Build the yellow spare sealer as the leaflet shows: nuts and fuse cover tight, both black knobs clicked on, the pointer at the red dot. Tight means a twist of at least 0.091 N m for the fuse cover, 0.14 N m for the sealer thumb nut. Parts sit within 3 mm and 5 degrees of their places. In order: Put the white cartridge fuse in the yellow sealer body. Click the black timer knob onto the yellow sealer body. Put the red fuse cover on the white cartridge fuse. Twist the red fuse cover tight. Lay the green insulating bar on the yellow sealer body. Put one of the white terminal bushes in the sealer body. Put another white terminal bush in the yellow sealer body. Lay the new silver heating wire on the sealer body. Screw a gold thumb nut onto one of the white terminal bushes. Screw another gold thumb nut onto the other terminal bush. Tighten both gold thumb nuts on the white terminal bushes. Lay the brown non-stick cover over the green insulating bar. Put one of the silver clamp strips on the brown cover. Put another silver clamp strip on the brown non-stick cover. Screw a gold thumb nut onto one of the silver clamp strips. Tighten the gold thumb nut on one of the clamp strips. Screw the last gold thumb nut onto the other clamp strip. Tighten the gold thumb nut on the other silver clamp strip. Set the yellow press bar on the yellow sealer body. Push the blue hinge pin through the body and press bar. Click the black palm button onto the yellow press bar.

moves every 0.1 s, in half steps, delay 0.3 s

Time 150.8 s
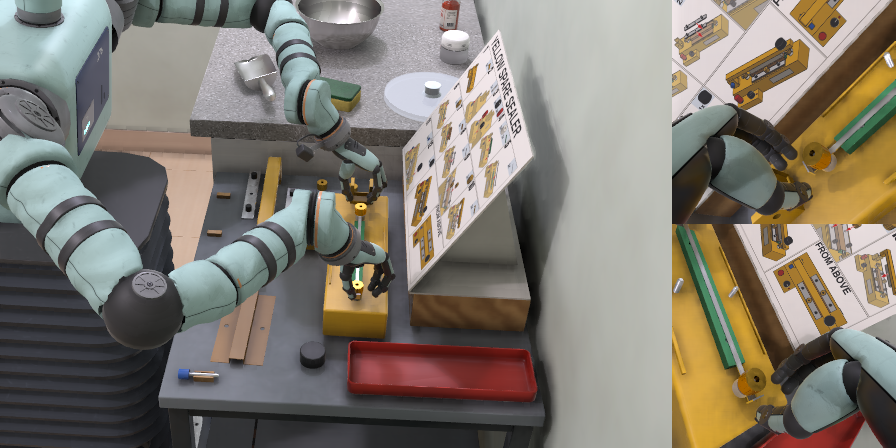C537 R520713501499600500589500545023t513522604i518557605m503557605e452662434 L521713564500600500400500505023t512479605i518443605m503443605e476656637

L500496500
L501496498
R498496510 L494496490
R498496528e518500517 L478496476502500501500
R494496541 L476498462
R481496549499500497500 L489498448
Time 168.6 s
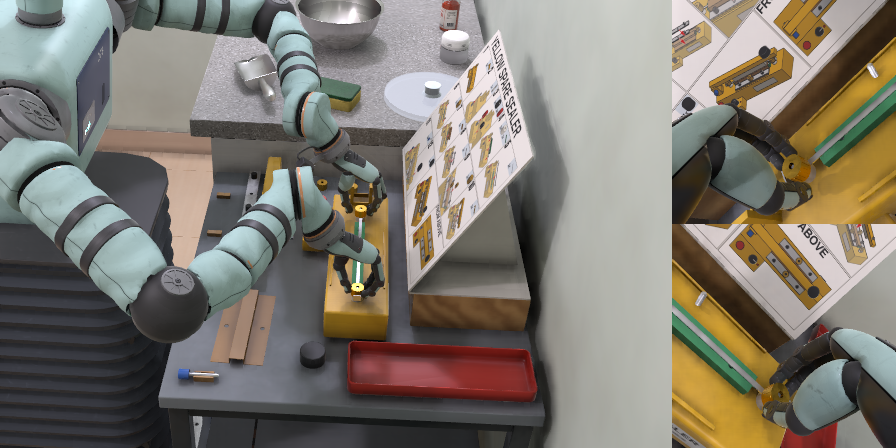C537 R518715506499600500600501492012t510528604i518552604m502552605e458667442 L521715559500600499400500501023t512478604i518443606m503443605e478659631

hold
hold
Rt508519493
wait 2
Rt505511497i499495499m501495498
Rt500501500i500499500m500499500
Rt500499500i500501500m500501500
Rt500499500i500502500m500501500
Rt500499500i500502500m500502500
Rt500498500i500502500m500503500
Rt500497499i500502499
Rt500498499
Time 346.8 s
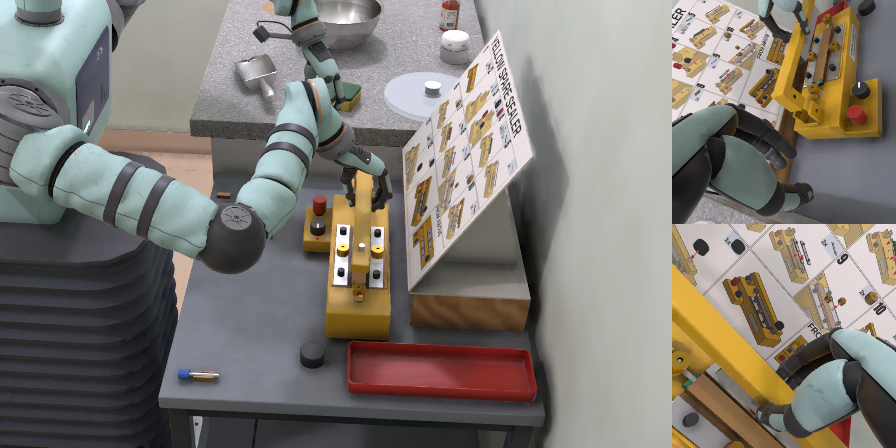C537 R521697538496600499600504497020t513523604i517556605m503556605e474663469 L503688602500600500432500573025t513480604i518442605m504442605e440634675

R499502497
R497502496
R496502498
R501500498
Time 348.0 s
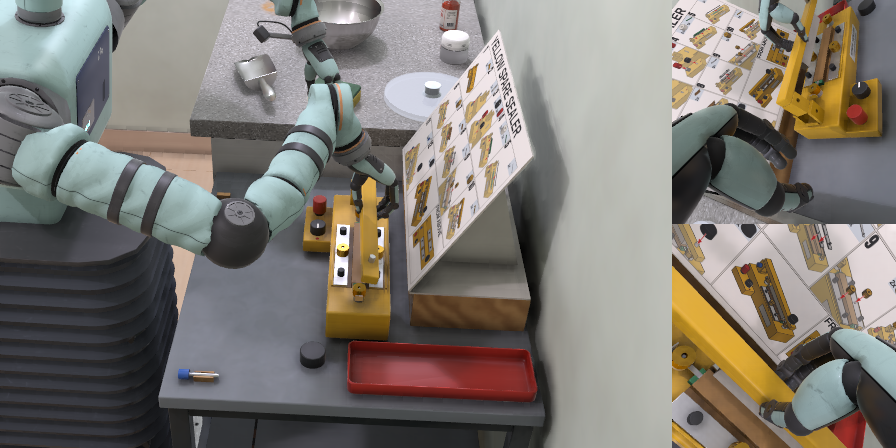C537 R523701538485599499599515497014t513527604i519553605m504555605e474664471 L503688602500600500432500573025t513480604i518442605m504442605e440634675

R490504498500500487500i500483494
R494504499499500493500
R496504500
R496502498
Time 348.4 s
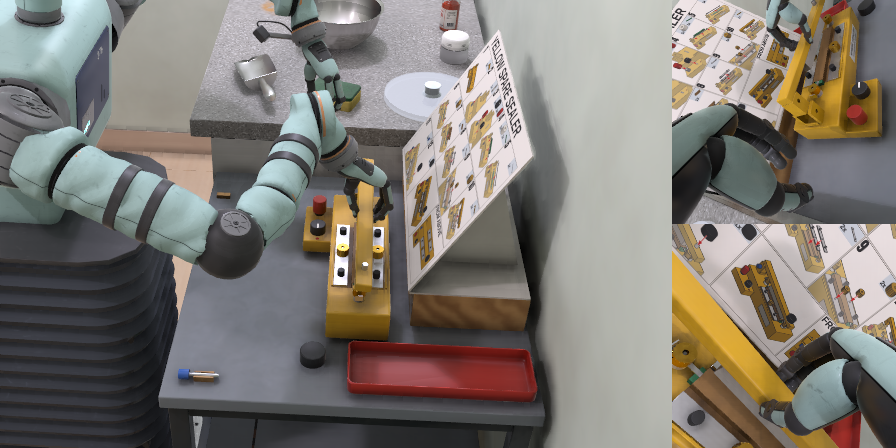C537 R521702538497600499600503497015t512527604i517554605m503555605e472666469 L503688602500600500432500573025t513480604i518442605m504442605e440634675

R497502496t503525489m501490496
R496502498
R496500498
R498498499
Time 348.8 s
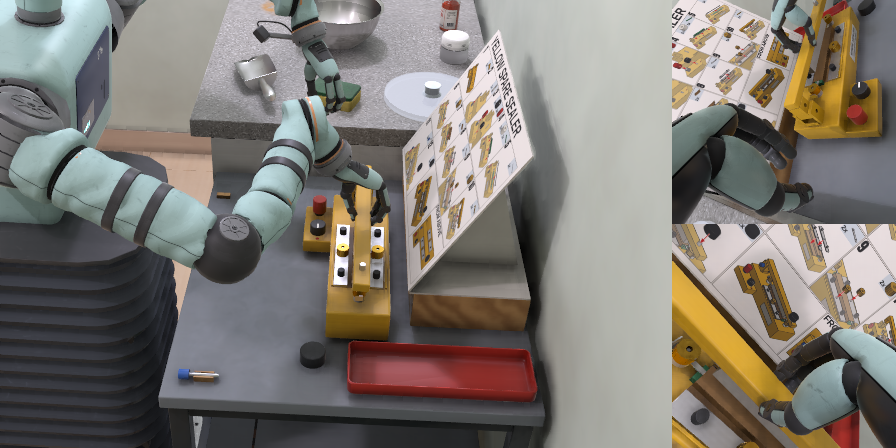C537 R521704538500600498600500497015t513527604i519553605m503555605e472668469 L503688602500600500432500573025t513480604i518442605m504442605e440634675

hold
hold
hold
hold
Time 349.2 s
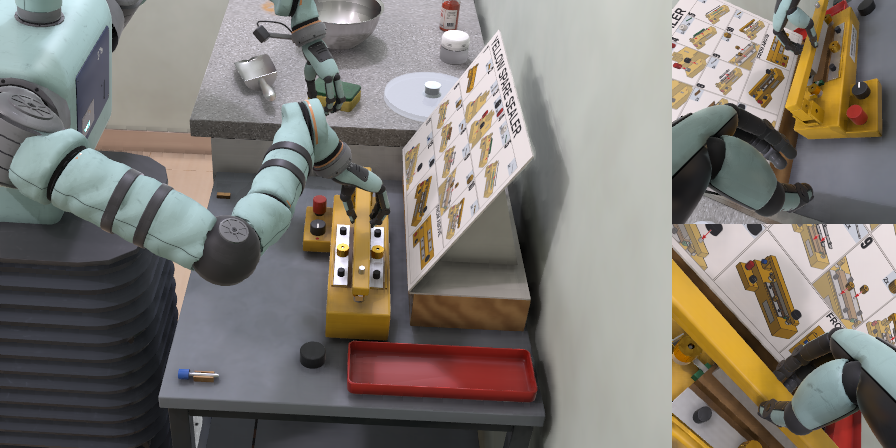C537 R521705538500600498600500497016t513526604i519554605m504555605e472668469 L503688602500600500432500573025t513480604i518442605m504442605e440634675

R496496498496500498500
R496496498494500499500
R498494499493500501500
R497498501
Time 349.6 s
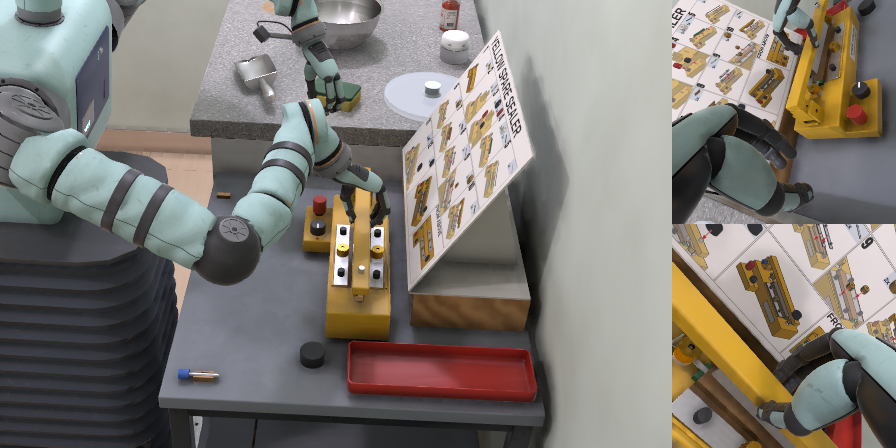C537 R521705538500600498600500497018t513525604i519554605m504555606e472668469 L503688602500600500432500573025t513480604i518442605m504442605e440634675

R496502500
R496504498
R497506496
R499508497
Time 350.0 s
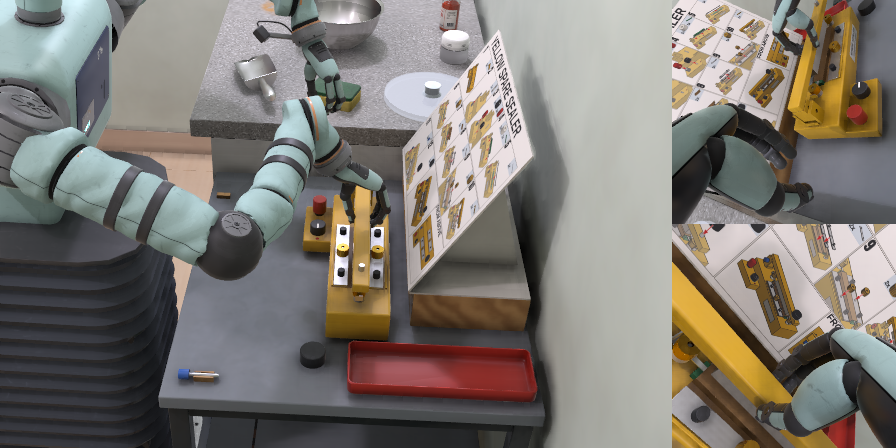C537 R521705538500600494600500497020t513523605i519555606m504555606e472668471 L503688602500600500432500573025t513480604i518442605m504442605e440634675

R498506499
R496496498
hold
R501496498
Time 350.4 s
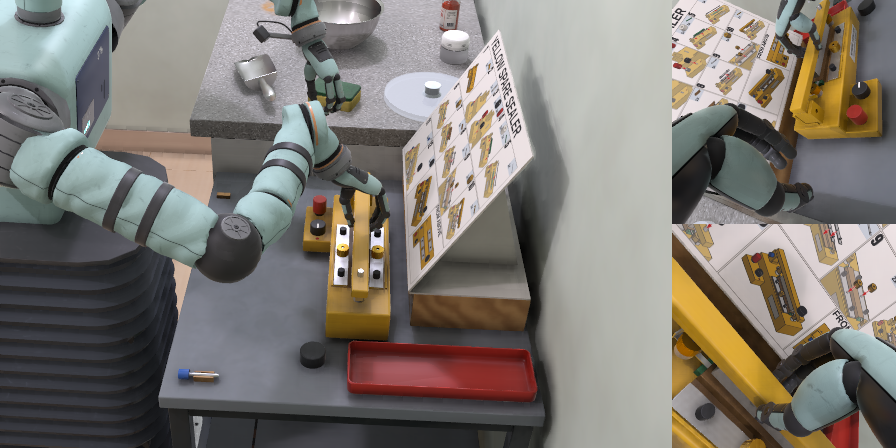C537 R521707538500600494600500497020t513523605i519555606m504555606e472669471 L503688602500600500432500573025t513480604i518442605m504442605e440634675

hold
hold
R496496498
hold
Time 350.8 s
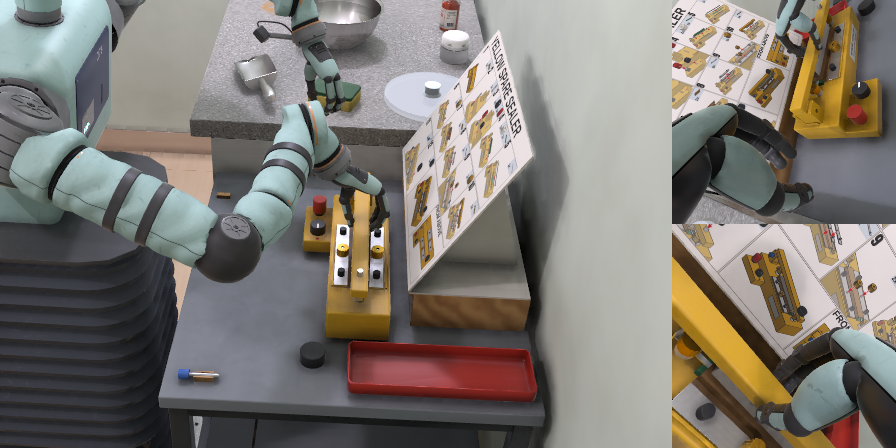C537 R521707538500600494600500497020t513523605i519555606m504555606e472669471 L503688602500600500432500573025t513480604i518442605m504442605e440634675

hold
R497496496
hold
R497496496498500499500
R497498496
R499498497496500500500
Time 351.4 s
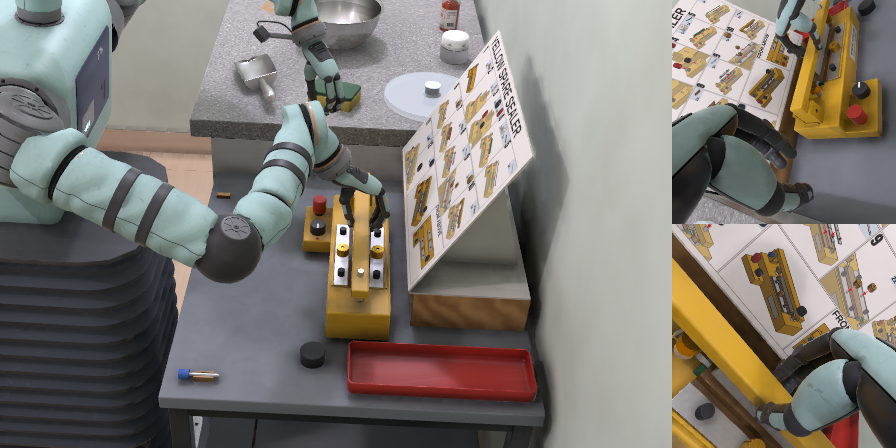C537 R521707538500600494600500497020t513523605i519555606m504556606e472669470 L503688602500600500432500573025t513480604i518442605m504442605e440634675

R498500499
R497502501497500501500
R497500501
hold
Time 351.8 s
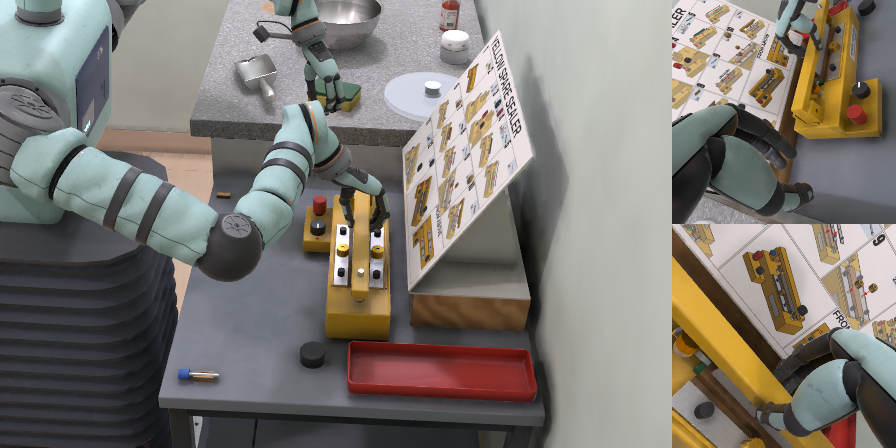C537 R521707538500600491600500497020t513523605i519555606m504556606e472668471 L503688603500600500432500573025t513480604i518442605m504442605e440634675

hold
Ri498482494m500490497
R498498499t501515496i499491497m500495498
Rt500499500i501500500m500499500
Ri501501500m500501500
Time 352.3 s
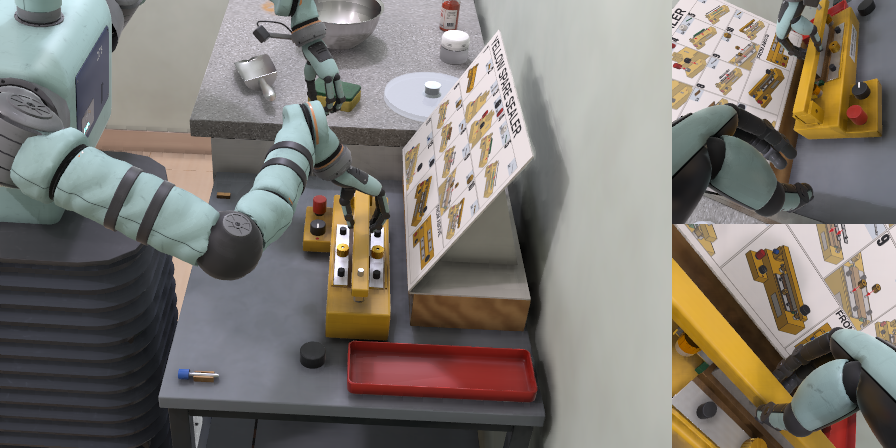C537 R521708538500600491600500497020t513523605i519555606m504556606e472669472 L503688602500600500432500573025t513480604i518442605m504442605e440634675

Rt500499500i500502500m500502500
Rt500499500i500502500m500503500
Rt500498500i500503500m500503500
Rt500495499i500505499m500505499
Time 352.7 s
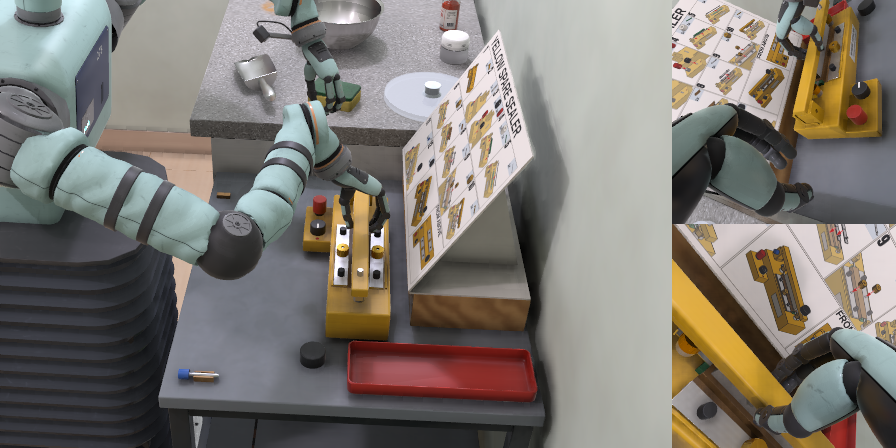C537 R521708539500600491600500497025t513520605i519557606m504557606e472669472 L503688602500600500432500573025t513480604i518442605m504442605e440634675

Rt500496499i499503499m500503499
Rt500498500i499502500
Rt500501500
R496488498m499500500
R497472496
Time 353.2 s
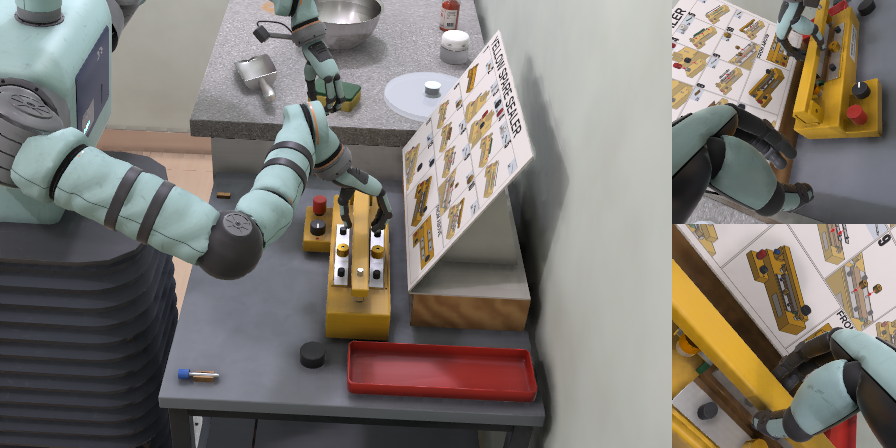C537 R521708539499600491600500497033t513516605i519561605m504561605e472669472 L503688602500600500432500573025t513480604i518442605m504442605e440634675

R485466484500492500500
R467470467500480500500
R445480448502466501500
R429490431504454502500
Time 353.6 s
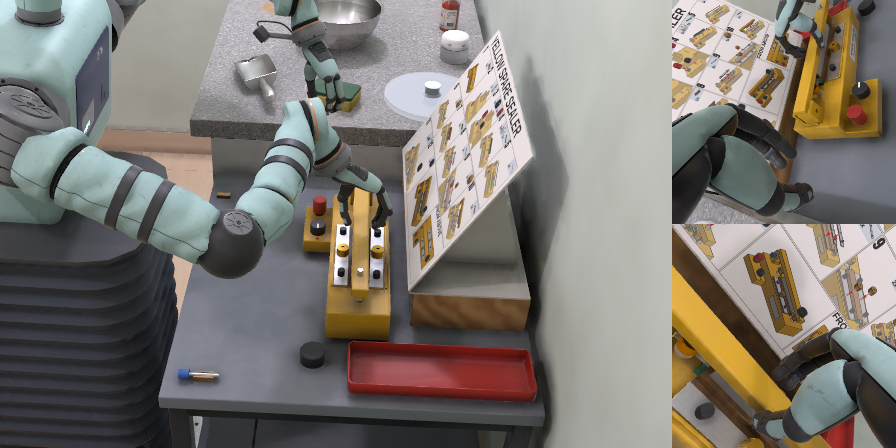C537 R521705538499600491600500497032t513517605i518562606m503562605e473667472 L503688602500600500432500573025t513480604i518442605m504442605e440634675

R419496422503446504500
R416496421502444505500
R415498422502446505500
R415500422503446504500
